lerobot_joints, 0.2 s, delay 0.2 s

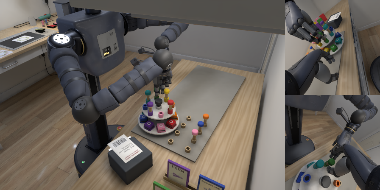R joints 68 29 -58 101 104 -92 -47, 422 -46 949, -5 -4 -100, -47 88 -2, 31, tips 15 24 125, 23 70 126, 6 69 125, -10 40 64, -21 40 59. L joints 90 50 -104 138 53 -52 46, 372 65 876, 0 0 -100, -58 81 0, 41, tips 16 -19 124, 23 -74 125, 6 -75 125, -10 -41 66, -22 -38 59. Torso joints 631. Base. Camera 838 -717 1479, -49 66 -58, 82 57 -4
{"right_j1.pos": 67.7, "right_j2.pos": 29.3, "right_j3.pos": -58.1, "right_j4.pos": 101.5, "right_j5.pos": 104.3, "right_j6.pos": -92.2, "right_j7.pos": -46.6, "right_grip.pos": 32, "right_thumb_x.pos": 14.7, "right_thumb_y.pos": 23.8, "right_thumb_z.pos": 124.5, "right_index_x.pos": 23.3, "right_index_y.pos": 69.8, "right_index_z.pos": 125.7, "right_middle_x.pos": 5.8, "right_middle_y.pos": 69.3, "right_middle_z.pos": 125.0, "right_ring_x.pos": -9.7, "right_ring_y.pos": 40.0, "right_ring_z.pos": 64.5, "right_little_x.pos": -21.4, "right_little_y.pos": 39.6, "right_little_z.pos": 58.9, "left_j1.pos": 89.6, "left_j2.pos": 49.6, "left_j3.pos": -104.2, "left_j4.pos": 137.9, "left_j5.pos": 53.0, "left_j6.pos": -51.8, "left_j7.pos": 45.9, "left_grip.pos": 43, "left_thumb_x.pos": 15.5, "left_thumb_y.pos": -18.6, "left_thumb_z.pos": 124.1, "left_index_x.pos": 23.3, "left_index_y.pos": -74.1, "left_index_z.pos": 125.1, "left_middle_x.pos": 6.1, "left_middle_y.pos": -75.0, "left_middle_z.pos": 124.6, "left_ring_x.pos": -9.7, "left_ring_y.pos": -40.7, "left_ring_z.pos": 66.2, "left_little_x.pos": -21.5, "left_little_y.pos": -38.4, "left_little_z.pos": 59.1, "t1.pos": 631.4, "forward.pos": 0.0, "left.pos": 0.0, "turn_left.pos": 0.0}

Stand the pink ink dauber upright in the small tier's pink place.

{"right_j1.pos": 68.6, "right_j2.pos": 29.3, "right_j3.pos": -57.5, "right_j4.pos": 101.6, "right_j5.pos": 105.2, "right_j6.pos": -92.9, "right_j7.pos": -45.9, "right_grip.pos": 32, "right_thumb_x.pos": 14.9, "right_thumb_y.pos": 23.9, "right_thumb_z.pos": 124.5, "right_index_x.pos": 23.4, "right_index_y.pos": 69.9, "right_index_z.pos": 125.7, "right_middle_x.pos": 5.8, "right_middle_y.pos": 69.4, "right_middle_z.pos": 125.0, "right_ring_x.pos": -9.7, "right_ring_y.pos": 40.1, "right_ring_z.pos": 65.3, "right_little_x.pos": -21.3, "right_little_y.pos": 38.6, "right_little_z.pos": 59.6, "left_j1.pos": 89.6, "left_j2.pos": 49.6, "left_j3.pos": -104.2, "left_j4.pos": 137.9, "left_j5.pos": 53.0, "left_j6.pos": -51.8, "left_j7.pos": 45.9, "left_grip.pos": 43, "left_thumb_x.pos": 15.4, "left_thumb_y.pos": -18.7, "left_thumb_z.pos": 124.1, "left_index_x.pos": 23.3, "left_index_y.pos": -74.1, "left_index_z.pos": 125.1, "left_middle_x.pos": 6.1, "left_middle_y.pos": -75.1, "left_middle_z.pos": 124.6, "left_ring_x.pos": -9.7, "left_ring_y.pos": -40.7, "left_ring_z.pos": 65.8, "left_little_x.pos": -21.4, "left_little_y.pos": -38.4, "left_little_z.pos": 59.2, "t1.pos": 631.4, "forward.pos": 0.0, "left.pos": 0.0, "turn_left.pos": 0.0}
